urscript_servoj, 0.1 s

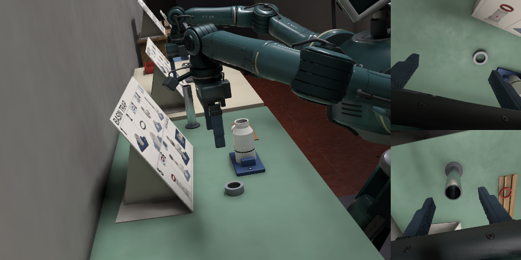R joints -41 120 40 58 -69 98 79, 457 -565 194, 0 0 -100, -100 1 0, 68. L joints 116 26 -95 88 -67 98 -118, 462 93 206, 0 0 -100, 0 -100 0, 110. Torso joints 305. Base. Camera 580 1056 569, -7 -94 -34, -98 13 -15
servoj([-0.7175, 2.0924, 0.7051, 1.0101, -1.1979, 1.7107, 1.3860]) # right
rq_move(97) # right
servoj([2.0299, 0.4516, -1.6536, 1.5293, -1.1628, 1.7062, -2.0529]) # left
rq_move(0) # left
set_torso([0.305])
set_base([0.000, 0.000, 0.0000])

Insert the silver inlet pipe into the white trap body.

servoj([-0.7262, 2.0840, 0.6974, 1.0336, -1.2039, 1.6827, 1.3986]) # right
rq_move(139) # right
servoj([2.0297, 0.4506, -1.6536, 1.5280, -1.1627, 1.7065, -2.0532]) # left
